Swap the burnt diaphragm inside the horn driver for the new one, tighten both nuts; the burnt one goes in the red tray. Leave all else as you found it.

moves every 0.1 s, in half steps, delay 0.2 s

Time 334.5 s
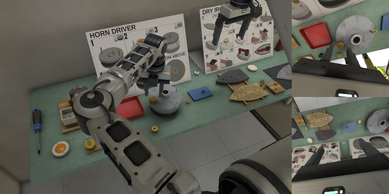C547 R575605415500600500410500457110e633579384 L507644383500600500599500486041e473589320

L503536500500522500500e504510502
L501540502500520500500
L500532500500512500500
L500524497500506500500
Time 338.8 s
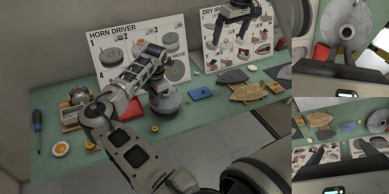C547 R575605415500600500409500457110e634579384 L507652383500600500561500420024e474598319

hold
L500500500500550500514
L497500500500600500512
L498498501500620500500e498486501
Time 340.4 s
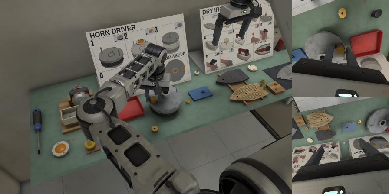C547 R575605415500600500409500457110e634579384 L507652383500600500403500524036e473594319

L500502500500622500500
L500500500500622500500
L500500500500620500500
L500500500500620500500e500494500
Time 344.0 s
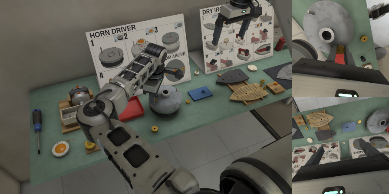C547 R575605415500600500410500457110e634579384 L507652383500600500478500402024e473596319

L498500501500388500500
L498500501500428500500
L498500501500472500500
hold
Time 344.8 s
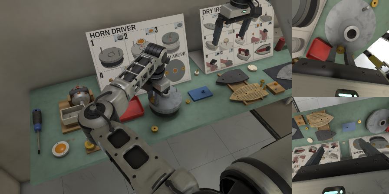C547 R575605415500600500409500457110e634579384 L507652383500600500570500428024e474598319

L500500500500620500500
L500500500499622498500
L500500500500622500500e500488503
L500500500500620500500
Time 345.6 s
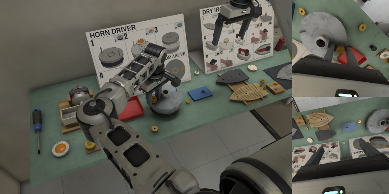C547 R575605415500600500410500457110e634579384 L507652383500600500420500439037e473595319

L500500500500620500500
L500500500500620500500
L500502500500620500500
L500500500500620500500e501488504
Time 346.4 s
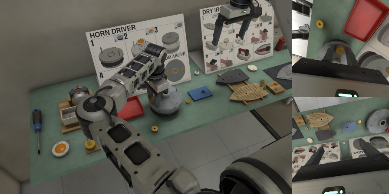C547 R575605415500600500409500457110e634579384 L507652383500600500458500591037e473593320

L500500500500620500500e498494497
L500500500500620500500
L500498500500622500500
L500500500500622500500e498496497
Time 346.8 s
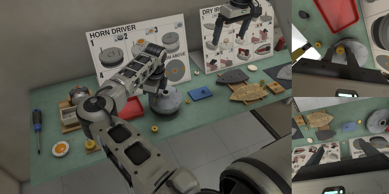C547 R575605415500600500409500457110e634579384 L507652383500600500534500594037e473593320

L500500500502620499500
L500500500500620500500
L500500500500604500475e499496498
L500500500500522500500
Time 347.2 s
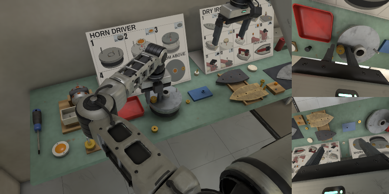C547 R575605415500600500410500457110e634579384 L507652383500600500598500522037e473592320

L500500500500432500500
L500500500500388500500e500500500
L500500500500380500500
L500500500500380500500
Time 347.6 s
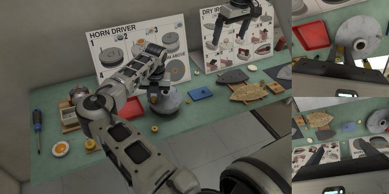C547 R575605415500600500410500457110e634578384 L507652383500600500600500503023e473592320

L500500500500378500500
L498500501500378500500e500500500
L498500501500380500500
L498500501500380500500
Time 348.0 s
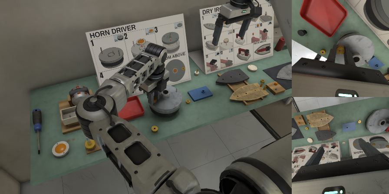C547 R575605415500600500409500457110e634579384 L507652383500600500560500580023e473593320

L497500500501378502500e498502497
L497500500501378502500
L499500498500380500500
L500500500500380500500e499502498
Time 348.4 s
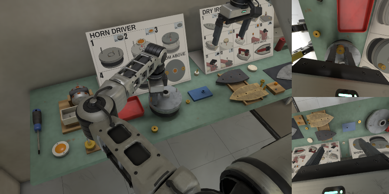C547 R575605415500600500410500457110e634578384 L508652383500600500476500597023e473593320

L500500500500378500500
L500500500500378500500
L500500500500380500500e500502500
L500500500500380500500
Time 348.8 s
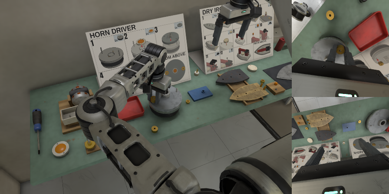C547 R575605415500600500409500457110e634579384 L508652383500600500409500542023e473594319

L500500500500378500500
L500498500500378500500
L500500500500380500500e501500502
L500500500500380500500
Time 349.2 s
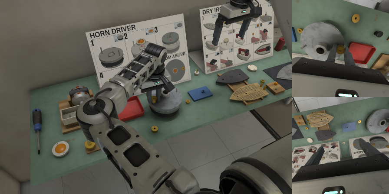C547 R575605415500600500410500457110e634579384 L507652383500600500410500456023e473595319

L500500500500380500500
L500500500500378500500
L500500500500378500500e501502502
L500500500500380500500
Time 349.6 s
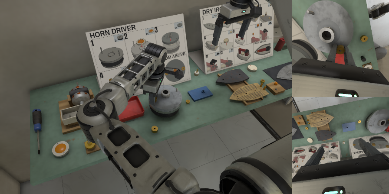C547 R575605415500600500410500457110e634579384 L507652383500600500478500403023e473596319

L500500500500388500500
L500500500500428500500
hold
L501500502500496500500
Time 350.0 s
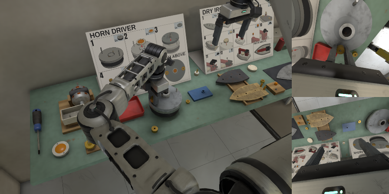C547 R575605415500600500409500457110e634579384 L507652383500600500560500420023e474598319

hold
L500500500500508500514
L500500500500550500513
L500500500500594500500e500488503
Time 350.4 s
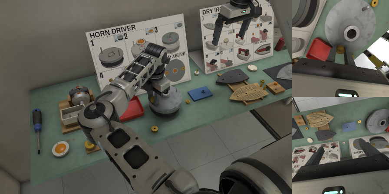C547 R575605415500600500410500457110e634579384 L507652383500600500569500428023e474598319

L500502500500616500500
L498500501500620500500
L500502500499620498500
L500500500499620498500
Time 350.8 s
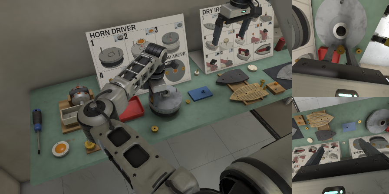C547 R575605415500600500410500457110e634579384 L507652383500600500519500402036e473596319

L502500499500622500500e500488503
L500500500500622500500
L500498500500620500500
L500500500500620500500
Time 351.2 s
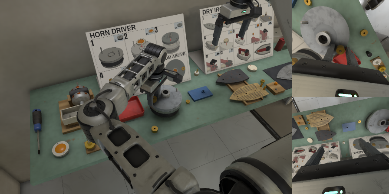C547 R575605415500600500409500457110e634579384 L507652383500600500436500424036e473596319

L500500500500620500500e499494498
L499500498500620500500
L500500500500622500500
L500502500500622500500e499496498
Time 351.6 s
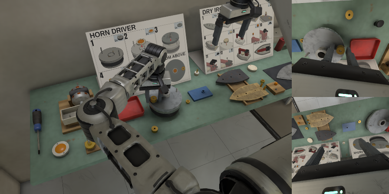C547 R575605415500600500410500457110e634579384 L508652383500600500400500502036e473595320

L500500500500620500500
L500498500500620500500
L500500500500620500500e500494500
L500500500500620500500
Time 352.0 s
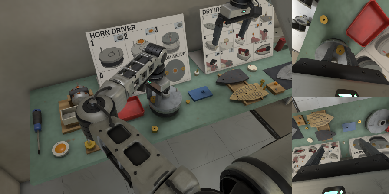C547 R575605415500600500410500457110e634578384 L507652383500600500439500579036e473594319

L500500500500622500500
L500500500500622500500
L500500500500620500500e500490503
L500500500500620500500
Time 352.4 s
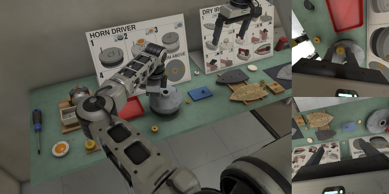C547 R575605415500600500409500457110e634578384 L507652383500600500512500599036e473593320

L500498500500620500500
L500498500500620500500
L500500500500622500500e500494500
L500500500500606500475
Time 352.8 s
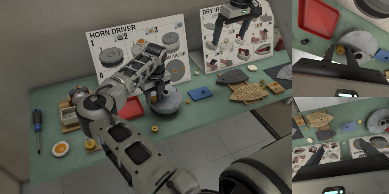C547 R575605415500600500409500457110e634579384 L507652383500600500590500543036e473592320

L500500500502522499500
L500502500500432500500
L500500500499388498500
L500500500500380500500e501500502
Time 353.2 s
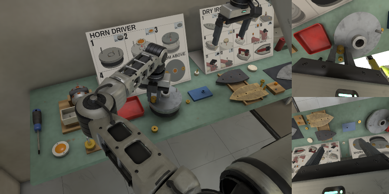C547 R575605415500600500410500457110e634579384 L507652383500600500599500485022e473592320

L500500500500378500500
L500500500500378500500
L500500500500378500500e500500500
L500502500500380500500
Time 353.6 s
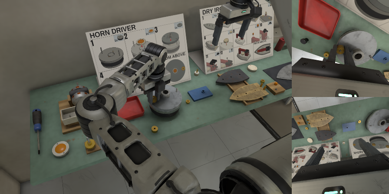C547 R575605415500600500409500457110e634579384 L507652383500600500577500564022e473592320

L500502500500380500500
L500502500500378500500
L500502500500378500500e500502500
L500502500500380500500
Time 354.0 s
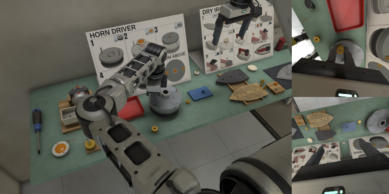C547 R575605415500600500410500457110e634578384 L508652383500600500498500600022e473593320

L500502500500380500500
L500502500500380500500e500502500
L500502500500378500500
L500502500500378500500
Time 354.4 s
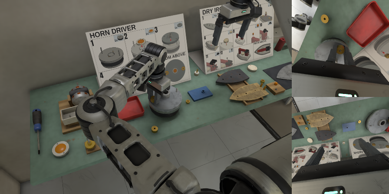C547 R575605415500600500410500457110e634579384 L508652383500600500421500561022e473594320

L500502500500380500500
L500502500500380500500e500502500
L500502500500378500500
L500502500500378500500
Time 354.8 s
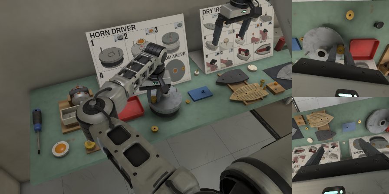C547 R575605415500600500409500457110e634579384 L507652383500600500403500477022e473595319

L500502500500380500500
L500502500500380500500e501502502
L500502500500380500500
L500502500500378500500
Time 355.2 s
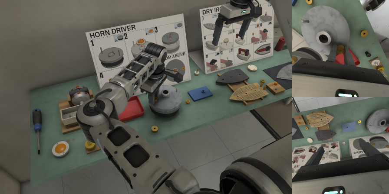C547 R575605415500600500409500457110e634579384 L507652383500600500457500410022e473596319

L500502500500378500500
L500502500500388500500e501502502
L500502500500430500500
L500502500500472500500
